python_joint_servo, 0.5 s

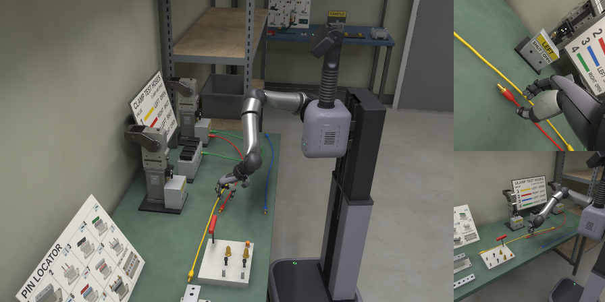R joints 110 -14 59 88 78 76 -54, 457 156 896, 2 -1 -100, 93 -37 2, 24, tips 12 21 104, 20 58 106, 6 58 105, -9 34 55. Torso joints 770. Base. Camera 548 1599 1893, -6 -88 -48, -100 6 1
arm.servo_j([1.918, -0.237, 1.024, 1.534, 1.358, 1.321, -0.948])
arm.gripper.move(0.024)
arm.move_thumb(0.012, 0.021, 0.104)
arm.move_index(0.020, 0.058, 0.106)
arm.move_middle(0.006, 0.058, 0.105)
arm.move_ring(-0.009, 0.034, 0.055)
torso.move(0.770)
base.move(0.000, 0.000, 0.000)

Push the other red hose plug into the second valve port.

arm.servo_j([1.860, -0.292, 1.004, 1.416, 1.350, 1.307, -0.988])
arm.gripper.move(0.023)
